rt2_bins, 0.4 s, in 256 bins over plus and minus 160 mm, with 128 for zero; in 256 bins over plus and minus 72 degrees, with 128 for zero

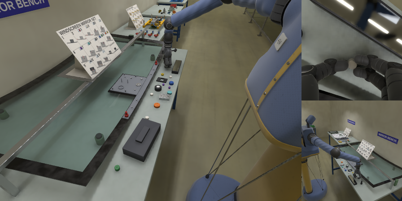R 599 -799 9, 0 1 -100, -40 92 0, 10, tips 0 -19 158, 15 14 160, -15 14 160. Base. Camera 444 540 701, 17 -76 -63, -98 -22 0

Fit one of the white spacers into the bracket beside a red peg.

0 140 148 169 128 128 128 255 128 129 128 128 127 128 128 128 128 128 128 128
